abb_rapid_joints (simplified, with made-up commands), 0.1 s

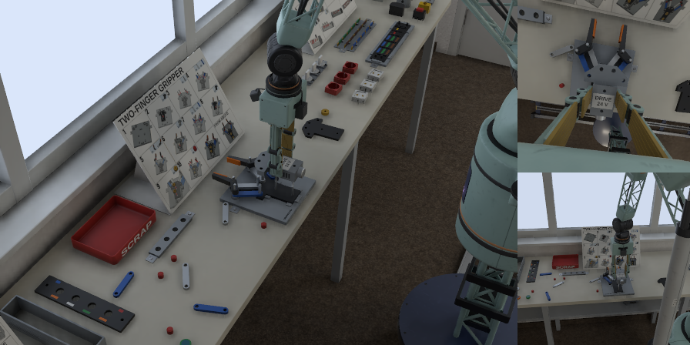R joints -23 39 124 -4 16 26, 604 236 916, 1 -2 -100, 2 -100 2, 55. Torso joints 192. Base. Camera -1 1554 2105, 35 -68 -65, -89 -46 0
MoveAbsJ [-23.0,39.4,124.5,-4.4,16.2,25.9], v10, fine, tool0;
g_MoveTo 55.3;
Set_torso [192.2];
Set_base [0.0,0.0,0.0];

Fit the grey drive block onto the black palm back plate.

MoveAbsJ [-23.4,39.4,124.1,0.8,16.8,22.8], v300, fine, tool0;
g_MoveTo 45.6;
Set_base [0.0,-0.1,0.0];
